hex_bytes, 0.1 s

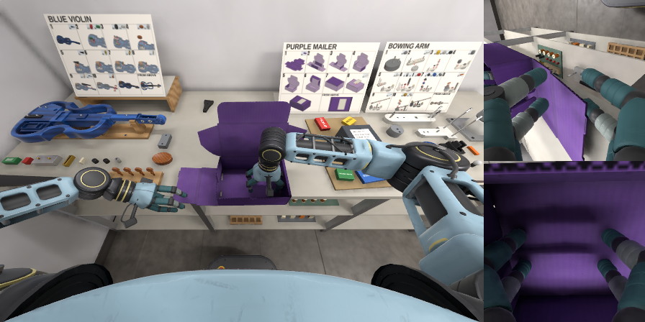R 77 525 263, 0 100 0, -100 0 -1, 74, tips 19 -46 131, 19 45 131, -19 45 131, -19 -46 131. L -207 507 191, 74 67 3, -67 74 3, 34, tips 19 25 131, 19 -25 131, -19 -25 131, -19 25 131. Base. Head 0 55. Camera 542, 0 82 57, 100 0 0

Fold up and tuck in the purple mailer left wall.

8008008008008008004CE8008008008008008008008008008008008007547EB7F8800800800B40800800800800800800800800800800800800800800800800800
